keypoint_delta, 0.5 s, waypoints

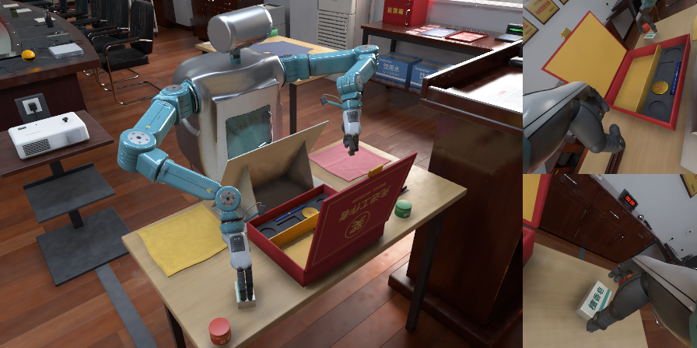R -81 792 732, 0 100 0, 16 0 -99, 89, tips 15 -5 125, 21 99 126, 4 99 125. L 261 652 1153, 0 100 0, -5 0 100, 19, tips 17 -23 106, 17 -70 108, 6 -44 74. Base. Camera 854, -3 53 85, 100 5 0

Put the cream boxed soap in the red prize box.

R498535499502501495499501504t500500500i500500500m500500500 Lt500500501i501500500m500500500 B500500500
